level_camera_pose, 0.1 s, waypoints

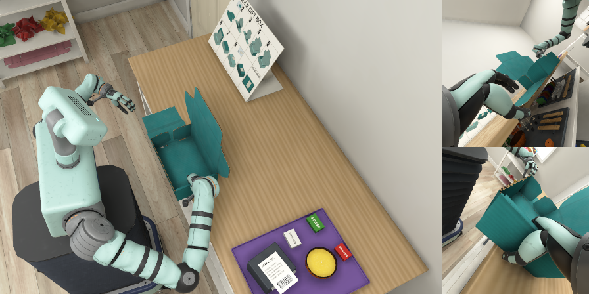R -91 1346 664, 0 100 1, -39 -1 92, 17, tips 13 17 104, 17 49 106, 4 43 105. L -382 1330 1029, 63 66 -42, -59 75 30, 47, tips 13 -10 105, 18 -69 105, 4 -70 105. Base. Camera 2202, 1 84 54, 100 -1 0
R477837416500600501461499592017t500500500i500500500m500500500 L404833507563566458441575530047t500500500i500500500m500500500 B500500500

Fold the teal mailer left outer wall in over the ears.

R477838416500600500461500592014i501494500m500498500 L403834508564567461443575535044t500500499i500501500m500501500
